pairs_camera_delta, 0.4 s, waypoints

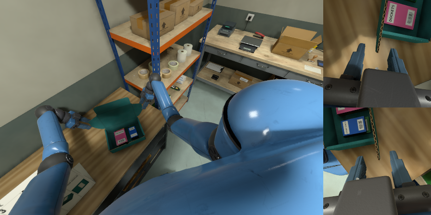R -137 -19 867, -43 71 55, -42 -70 57, 46. L -477 109 778, 48 37 80, 42 70 -58, 44. Base. Camera 879, 0 -59 -81

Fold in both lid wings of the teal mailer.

R: position x=-14 y=+7 z=-4 rotation rx=+0.3 ry=+0.0 rz=+0.2 grip=-3 | L: position x=+16 y=-5 z=+4 rotation rx=+0.3 ry=-0.2 rz=+0.3 | base forward=-1 left=+0 turn_left=+0.0
